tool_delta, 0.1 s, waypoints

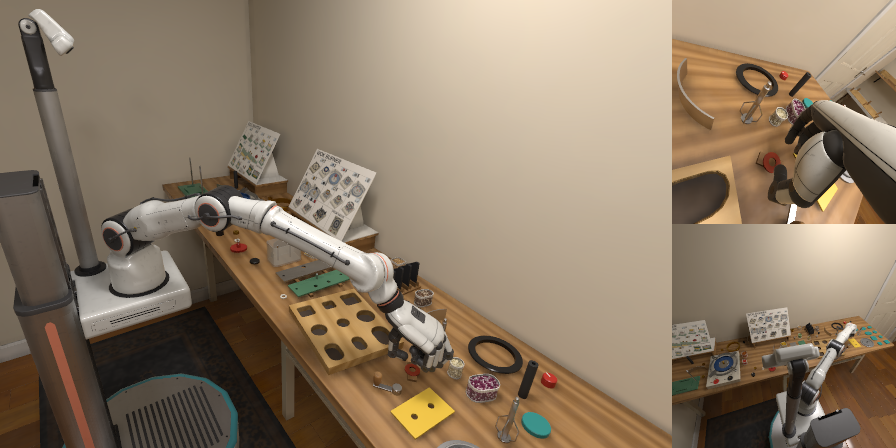R 241 709 724, 2 100 0, 95 -2 -30, 27, tips 23 33 154, 24 100 156, 9 62 105, -14 57 94, -31 56 85. Base. Camera 748, 2 41 91, 100 -5 0

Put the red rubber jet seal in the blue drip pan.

R502497510500500500501t500500500i500500500m500500500l501500500 B500500500
